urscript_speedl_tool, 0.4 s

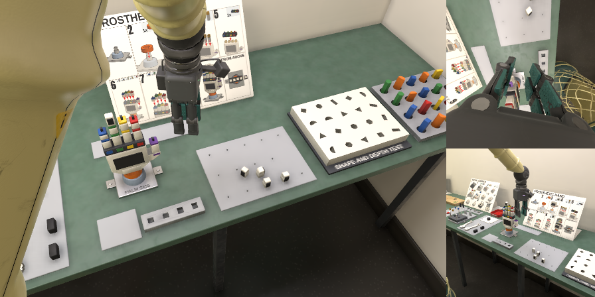R -65 541 504, -1 100 0, -7 0 -100, 31. Base. Camera 751, 2 78 62, 100 -2 0

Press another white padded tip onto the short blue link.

speedl(in_tool([0.200, -0.041, 0.170, -0.01, 0.00, 1.00]), a=5)
rq_move(185)
set_base([0.000, 0.000, 0.000])
